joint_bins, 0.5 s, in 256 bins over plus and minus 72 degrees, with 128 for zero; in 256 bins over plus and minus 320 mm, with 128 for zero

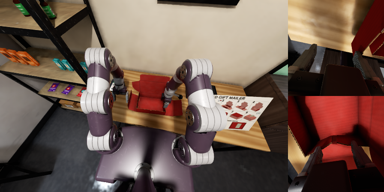R joints -10 32 27 101 0 19 -79, 418 -122 81, 1 0 -100, 100 0 1, 74. L joints 7 40 12 102 -4 48 -4, 372 244 120, -38 1 -92, 0 -100 -1, 94. Torso joints 740. Base. Camera 9 11 801, 53 6 -85, 12 -99 0

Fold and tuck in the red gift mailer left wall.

128 128 128 128 128 128 128 203 114 123 128 130 135 131 136 255 128 128 128 128
